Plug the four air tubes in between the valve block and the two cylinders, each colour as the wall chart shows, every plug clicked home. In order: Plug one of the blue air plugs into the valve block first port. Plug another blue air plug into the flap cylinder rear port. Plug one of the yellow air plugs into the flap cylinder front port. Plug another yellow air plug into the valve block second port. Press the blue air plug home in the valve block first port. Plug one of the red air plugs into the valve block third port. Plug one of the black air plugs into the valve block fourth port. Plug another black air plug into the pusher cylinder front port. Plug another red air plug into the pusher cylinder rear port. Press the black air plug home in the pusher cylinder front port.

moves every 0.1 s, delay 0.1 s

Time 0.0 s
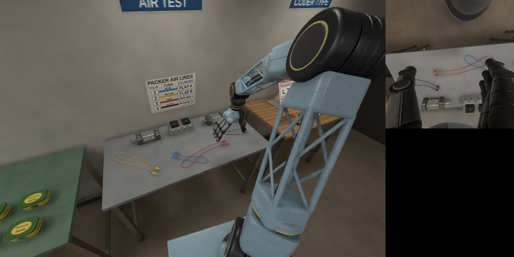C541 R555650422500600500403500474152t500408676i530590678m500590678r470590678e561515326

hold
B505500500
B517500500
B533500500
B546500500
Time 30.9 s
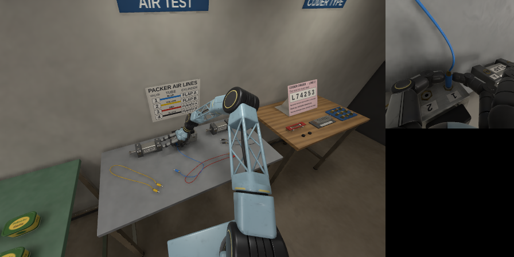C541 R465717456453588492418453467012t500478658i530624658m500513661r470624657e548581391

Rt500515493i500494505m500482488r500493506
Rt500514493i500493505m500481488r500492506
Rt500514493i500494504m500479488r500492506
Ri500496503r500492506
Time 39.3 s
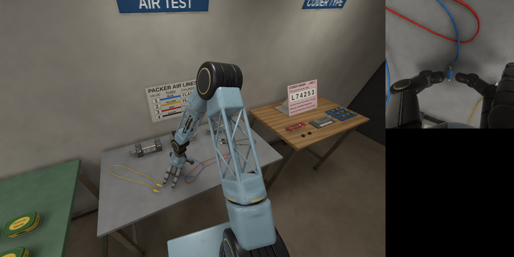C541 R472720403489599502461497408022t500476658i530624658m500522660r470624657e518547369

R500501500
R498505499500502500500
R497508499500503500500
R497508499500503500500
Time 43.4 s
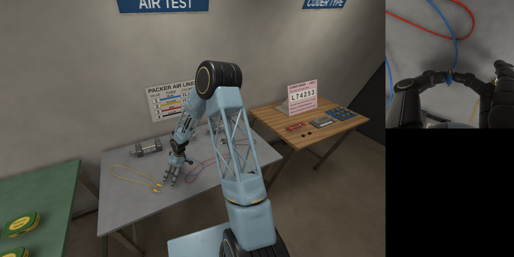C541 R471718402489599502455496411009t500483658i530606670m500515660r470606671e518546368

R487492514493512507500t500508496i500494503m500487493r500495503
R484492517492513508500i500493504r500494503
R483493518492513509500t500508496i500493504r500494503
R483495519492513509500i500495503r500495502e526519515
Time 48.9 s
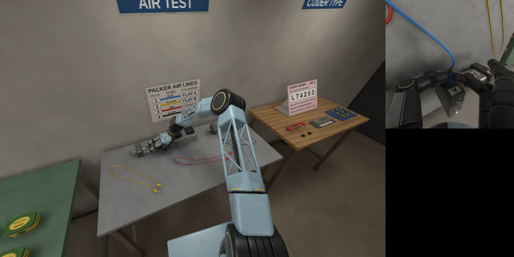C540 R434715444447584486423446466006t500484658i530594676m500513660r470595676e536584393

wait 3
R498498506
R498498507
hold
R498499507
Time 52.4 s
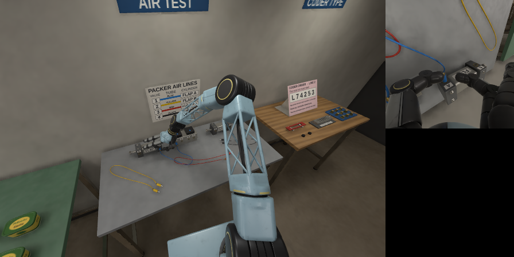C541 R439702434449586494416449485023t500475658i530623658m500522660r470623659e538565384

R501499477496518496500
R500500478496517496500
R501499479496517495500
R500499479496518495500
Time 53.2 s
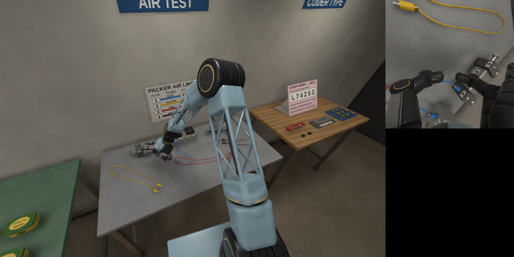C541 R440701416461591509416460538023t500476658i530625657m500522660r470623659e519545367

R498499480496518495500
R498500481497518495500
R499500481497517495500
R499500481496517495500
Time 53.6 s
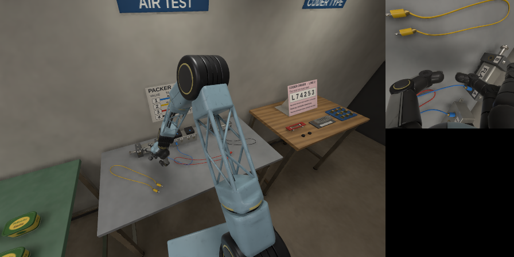C541 R439701408469594513428468561023t500476658i530625657m500522660r470623659e504538356

R499500480496517495500e465493470
R498500479497518495500e468494471
R499501478497518495500
R499502476496518495500e469497471
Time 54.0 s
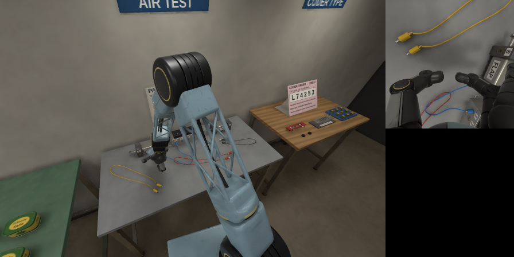C541 R439701400479597515445475580023t500476658i530625657m500522660r470623659e491535344

R498504475496518495500e471499473
R498505475496518495500e471501473
R497506474496518495500
R497507474496518495500
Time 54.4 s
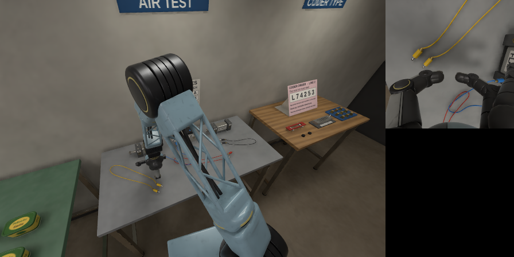C541 R439703389488598513468483593023t500476658i530625657m500522660r470623659e479534333

R498508475497517495500
R499509476497517495500
R498510477496518495500
R498512479496518495500
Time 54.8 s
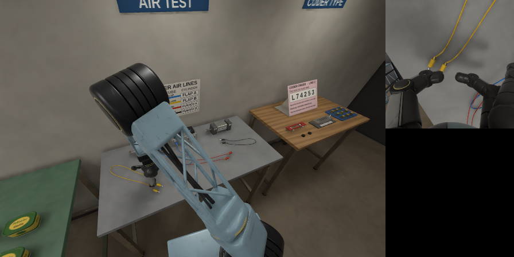C541 R438706378498599510493490599023t500476658i530625657m500522660r470623659e467536322

R500513482496518495500
R501513484496518495500
R501515488496516496500
R501517492497514496500
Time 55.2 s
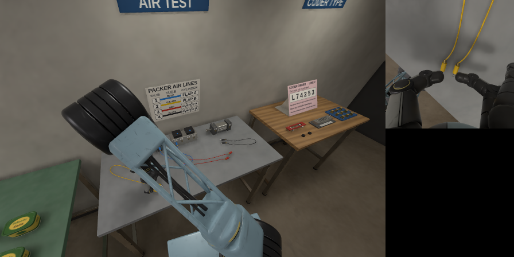C541 R438712371507600503519495598023t500476658i530625657m500522660r470623659e457542314

R501517496498511497500
R501516497498508498500
R501511498499505499500
hold
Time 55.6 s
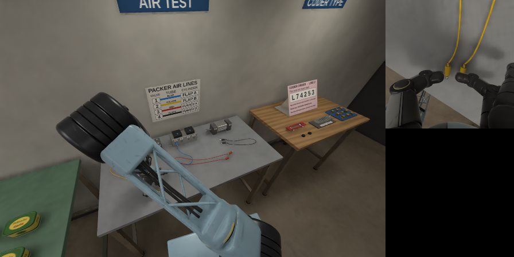C541 R439719369511599499534498594023t500476658i530625657m500522660r470623659e450549315

hold
hold
hold
R500502500
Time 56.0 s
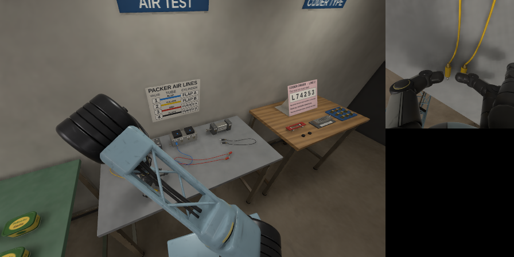C541 R439719369511599499535497594023t500476658i530625657m500522660r470623659e449550315

R499505499500501500500
R498507498500502500500
R498508497500502500500
R498506494
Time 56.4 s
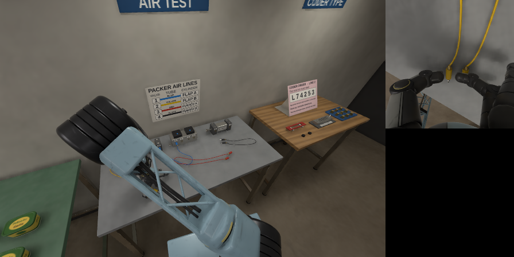C541 R438722368511599498536497593023t500476658i530625657m500522660r470623659e448551315

R497504493
R497501491
R497500490
R497499491
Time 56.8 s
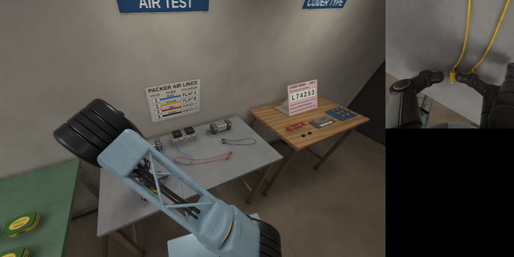C541 R437723365511599498537497593023t500476658i530625657m500522660r470623659e447553314

R497500493
R497500494
R498500495
hold
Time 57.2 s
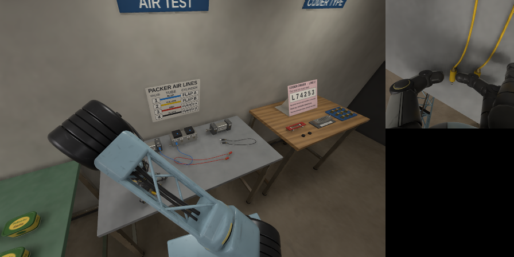C541 R436723362511599498537497593023t500476658i530625657m500522660r470623659e447552312

hold
hold
R502500503500502500500
R503501506500503500500
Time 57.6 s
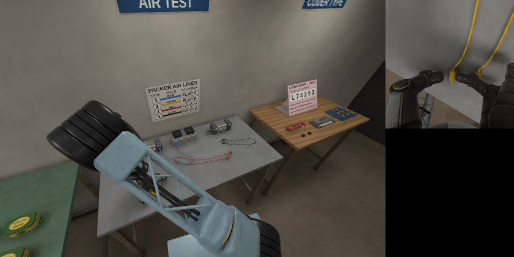C541 R435723361511599498537497593023t500476658i530625657m500522660r470623659e446552311

R503502507500504500500
R502503505500504500500
R501504502
R500505500
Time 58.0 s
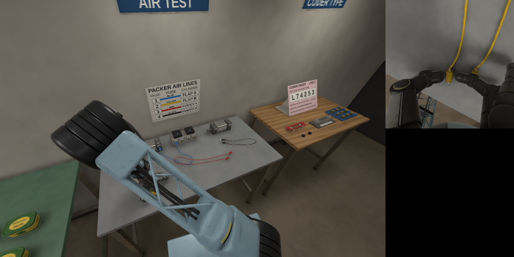C541 R437724364511599498542497591023t500476658i530625657m500522660r470623659e446553313

R500503500
R500501500
hold
hold
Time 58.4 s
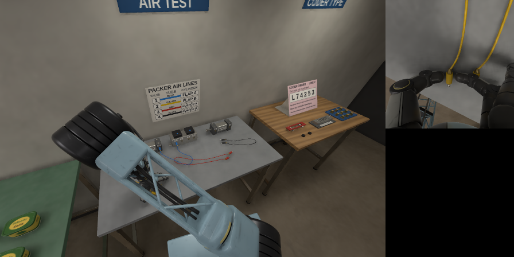C541 R436725364511599498542497591023t500476658i530625657m500522660r470623659e446554314

Rt500502499m500499500r500502498
Rt500505499m500496500
Rt500505500
Rt500504500m500495500
Rt500503500m500495500
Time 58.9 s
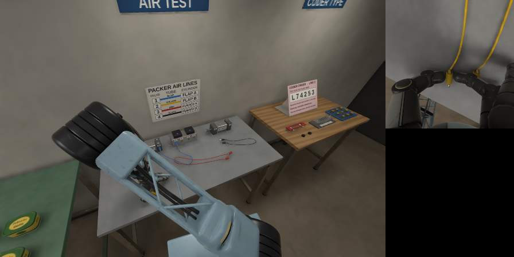C541 R436725364511599498542497591016t500480658i530625657m500518660r470622660e446554314

Rt500503500m500495500
Rt500504500m500499500
Rt500500499i500499501m500498499
Rt500500498i500493506m500497498r500499501
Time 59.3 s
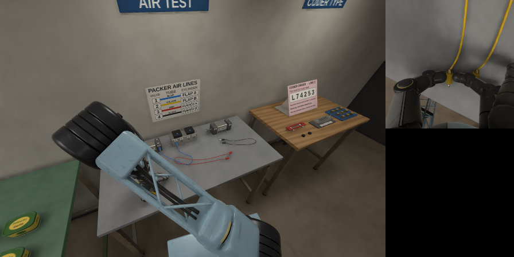C541 R436725364511599498542497591011t500482658i530625657m500516660r470622660e446554314

Rm500496498r500496503
Rt500502499i500492506m500495498r500495504
Ri500492506m500496499r500495504
Ri500492506r500494504
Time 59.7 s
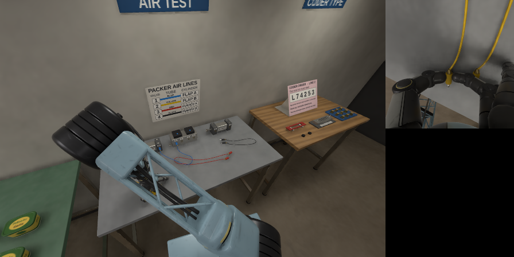C541 R436725364511599498542497591010t500481657i530618663m500514660r470617663e446554314

Ri500492506
R500499500t500503499i500492505m500496498r500496503
R500497500i500493505r500495503
R500494499i500493505
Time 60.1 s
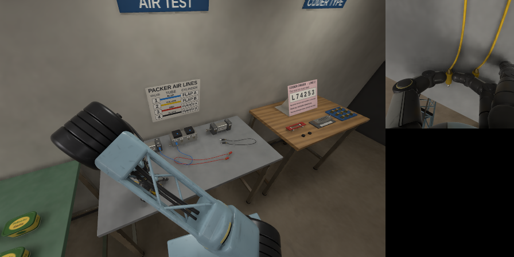C541 R436725364511599499542497591010t500482658i530613666m500514660r470612667e446554313

R500492499i500493504r500497501
R500490500i500496502r500497501
R501490501i500498501
R501492501
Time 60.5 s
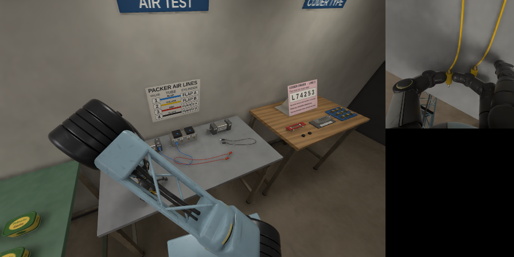C541 R436721364511599498542497591009t500482658i530606670m500514660r470606670e447552312

R501493500
R500495500
R500496500
hold
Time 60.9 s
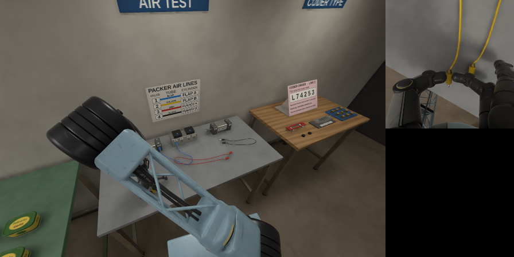C541 R437719364511599498542497591009t500482658i530606671m500514660r470605671e448550311

hold
hold
R499497501500497500500m500494497r500501500
R498495503500493500500t500505498i500499500m500490495
R496492505500488501500t500508496i500496502m500487492r500497502
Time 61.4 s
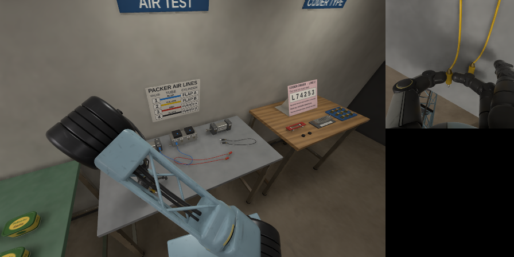C541 R436718364511599498541497591009t500482658i530606671m500514660r470605671e449549311

R495490507500485501500i500493503r500493504
R494489508500485501500i500493504m500487493r500492504
R494490508501485500500i500494503r500493503
R494492508501484500500t500508497i500496502
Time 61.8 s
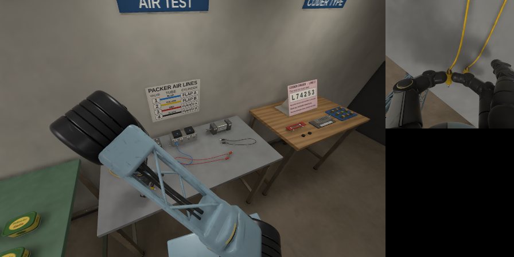C541 R434714367510600500522498598008t500482657i530600674m500513659r470600674e451546312

R494494508500484501500r500497501
R494495509500484501500
R494496510501484501500
R493496510501484501500
